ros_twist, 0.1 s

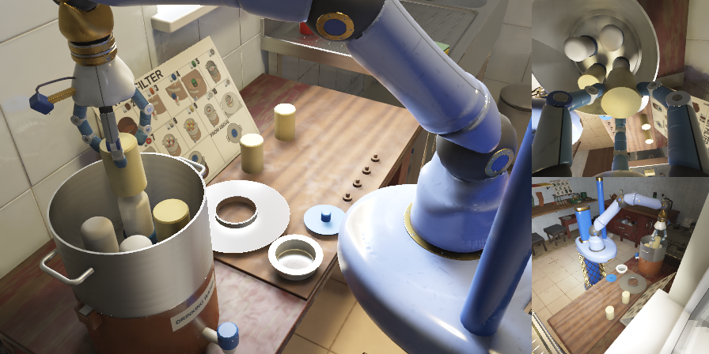R 462 358 357, -1 -3 -100, 84 -55 1, 52, tips 0 -34 146, 30 17 147, -29 17 146. Base. Camera -148 673 805, 54 -57 -62, -73 -68 -1

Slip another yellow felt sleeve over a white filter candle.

twist: {linear: {x: 0.000, y: -0.002, z: -0.041}, angular: {x: 0.00, y: 0.00, z: 0.00}}
gripper: {position: 0.037}
thumb: {thumb_x: 0.000, thumb_y: 0.000, thumb_z: 0.000}
index: {index_x: 0.000, index_y: 0.000, index_z: 0.000}
middle: {middle_x: 0.000, middle_y: 0.000, middle_z: 0.000}
cmd_vel: {linear: {x: 0.000, y: 0.000}, angular: {z: 0.00}}
